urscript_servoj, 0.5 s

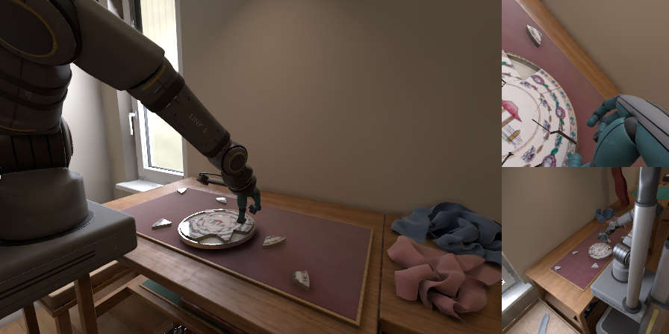R joints 108 50 63 122 -44 12 -22, 384 -254 833, 4 1 -100, 100 -1 4, 25, tips 13 13 91, 14 65 91, 5 36 62. Torso joints 526. Base. Camera -102 -534 1096, 85 49 -22, 50 -87 1
servoj([1.8787, 0.8798, 1.0964, 2.1219, -0.7657, 0.2138, -0.3894])
rq_move(175)
set_thumb([0.013, 0.013, 0.091])
set_index([0.014, 0.065, 0.091])
set_middle([0.005, 0.036, 0.062])
set_torso([0.526])
set_base([0.000, 0.000, 0.0000])

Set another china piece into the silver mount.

servoj([2.1398, 1.3101, 1.2170, 2.1139, -0.8579, 0.3551, -0.8122])
set_thumb([0.012, 0.013, 0.091])
set_base([0.000, 0.000, -0.0001])
